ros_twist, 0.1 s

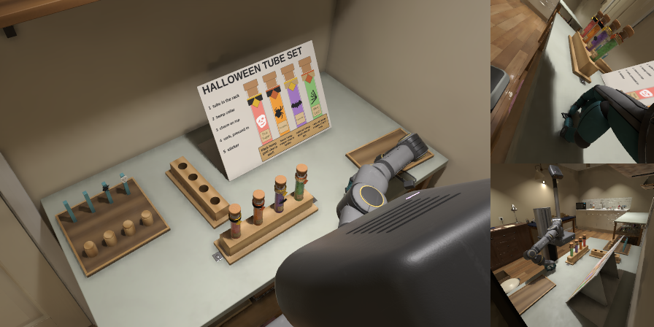R 353 -395 -1, 4 6 -100, 51 86 7, 3, tips 14 27 91, 15 48 92, 5 37 56. Base. Camera -67 304 960, 55 -39 -74, -58 -82 0

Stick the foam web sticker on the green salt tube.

twist: {linear: {x: 0.000, y: 0.000, z: 0.000}, angular: {x: 0.00, y: 0.00, z: 0.00}}
gripper: {position: 0.000}
thumb: {thumb_x: 0.000, thumb_y: 0.000, thumb_z: 0.000}
index: {index_x: 0.000, index_y: 0.000, index_z: 0.000}
middle: {middle_x: 0.000, middle_y: 0.000, middle_z: 0.000}
cmd_vel: {linear: {x: 0.000, y: 0.000}, angular: {z: 0.00}}
